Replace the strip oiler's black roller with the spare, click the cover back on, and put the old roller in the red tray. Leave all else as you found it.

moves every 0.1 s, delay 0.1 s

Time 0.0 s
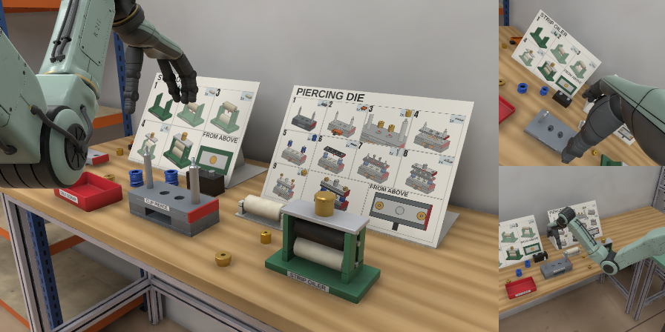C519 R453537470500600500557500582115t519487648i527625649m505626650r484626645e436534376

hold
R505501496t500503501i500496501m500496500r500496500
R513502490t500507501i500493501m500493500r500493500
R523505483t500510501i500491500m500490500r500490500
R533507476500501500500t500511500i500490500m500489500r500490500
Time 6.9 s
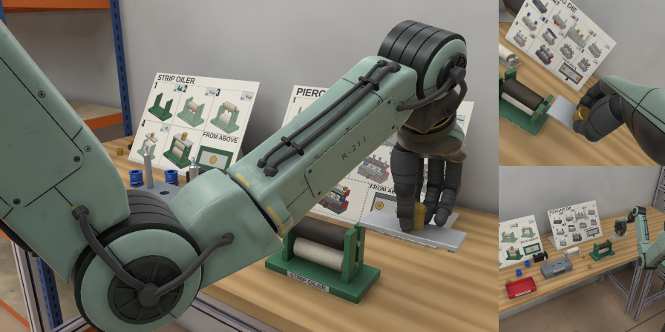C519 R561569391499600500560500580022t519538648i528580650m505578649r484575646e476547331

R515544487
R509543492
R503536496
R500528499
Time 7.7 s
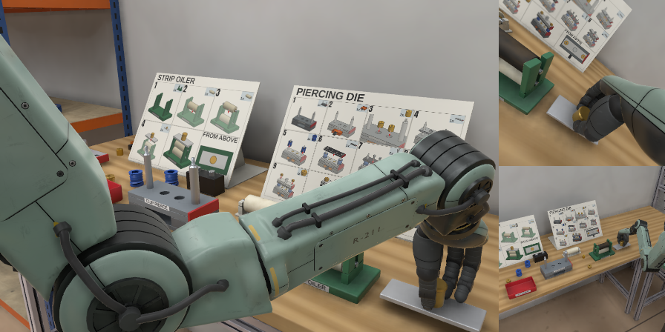C519 R568595386500600500560500580022t519538648i528580650m505578649r484575646e475548327

hold
Rt504528489i498480493m501492497
Rt501510497i499493498m500497499
Rt500499500i500501500m499500500
Rm500501500r500501500
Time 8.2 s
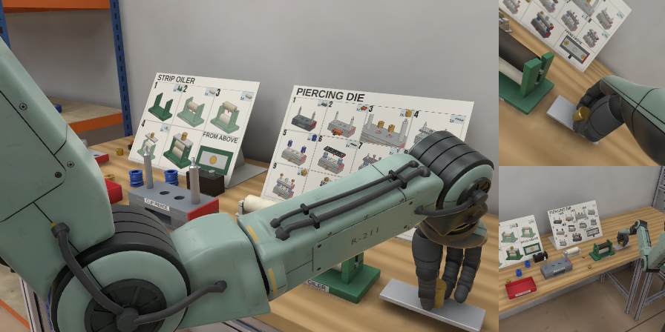C519 R568595386500600500560500580023t519537648i528580650m505578649r484575646e474548327

Ri500501500r500502500
Rt500500499m501501500r500502500
Rt500498500i500503500m500503500r500504500
R500499500t500492500i500506500m500508500r500508500
R500492500t501487501i499509500m500512500r500512500
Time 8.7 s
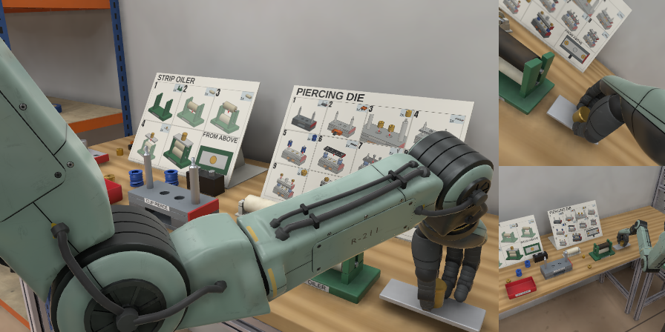C519 R568595386500600500560500580028t519534648i528583650m505581649r484578646e474548327

R500484501i499508500r500511500
R497473503i499503500m500504501
R492464507t500498500m500499500
R480464516500499500500m500498500
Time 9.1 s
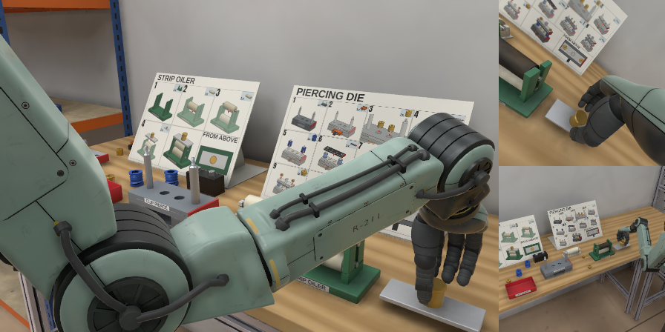C519 R567588386500600500560500580050t520522648i527592650m505592650r484590646e475548327

R469468526i500499500
R462474531
R459479533499499501500
R459484533500498501500
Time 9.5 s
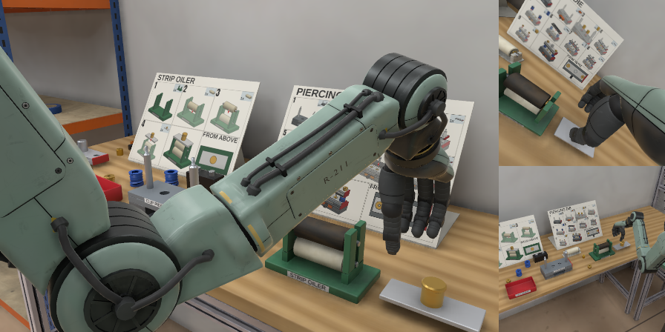C519 R555574396501600500560499580049t520522648i527590650m505590650r484591646e471549331

R460487533
R463492530
R468497525500499501500
R479502517
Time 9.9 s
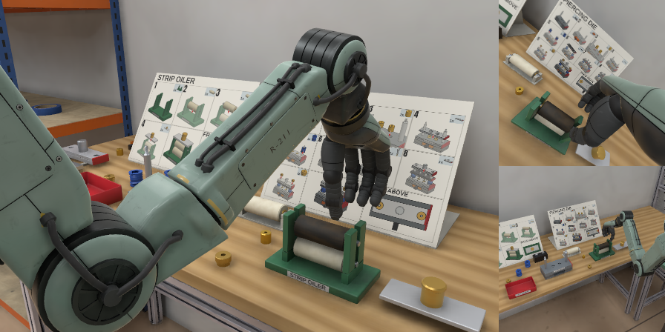C519 R538568410500600500558500581049t520522648i527590650m505590650r484591646e464550335

R489506509
R495505504
R497503502
R498501501500500500500
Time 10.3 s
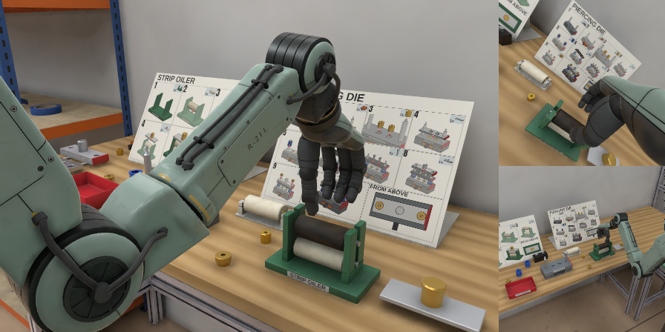C519 R531569415500600500558500581049t520522648i527590650m505590650r484591646e461551336

hold
R500500500
hold
R501502500
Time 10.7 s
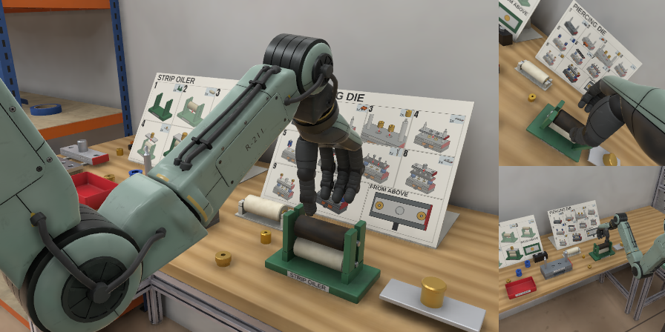C519 R531570416500600500558500582049t520522648i527590650m505590650r484591646e461551336

R500509500
R500517500
R500524500
R500527500
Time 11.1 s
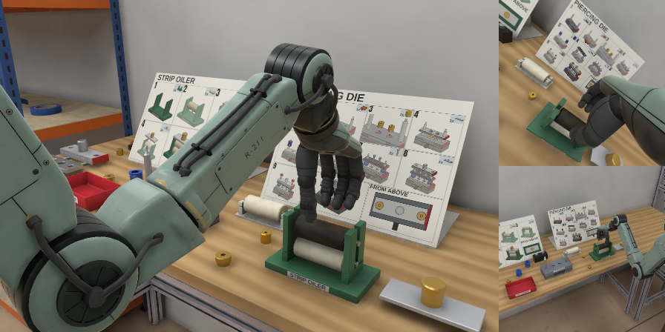C519 R531574416500600500558500582049t520522648i527590650m505590650r484591646e460552335

R500523500
R500516500
R500507500
hold
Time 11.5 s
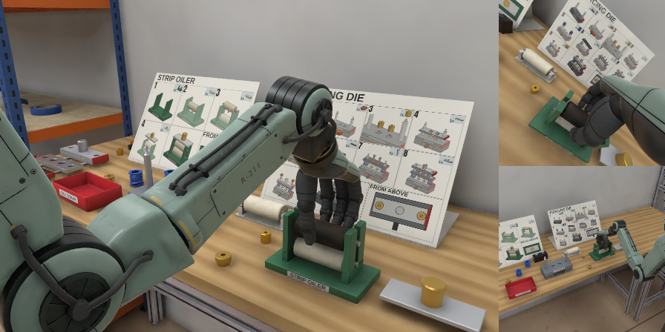C519 R531584416500600500558500582049t520522648i527590650m505590650r484591646e458553333

R500500500
hold
Rt500501500i500497500m500499500r500498500
Rt500505500i500494500m500495500r500494500
Rt500508500i500491500m500492500r500491500
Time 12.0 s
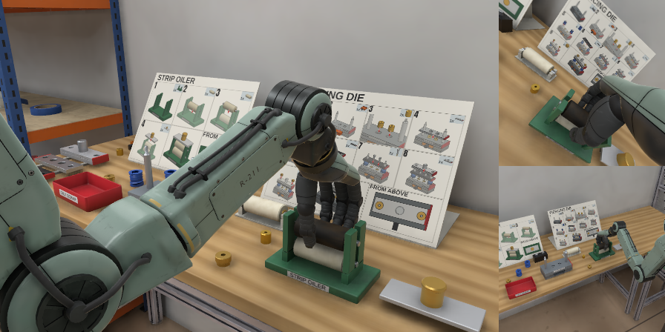C519 R531584416500600500558500581049t520522648i527590650m505590650r484591646e457553332

Rt500510500i500490500m500490500r500490500
Rt500510500i500494499m500490500r500494500
Rt500499500i500497499m500501500r500495500
Rt501516496i500489497m500497498r500497499
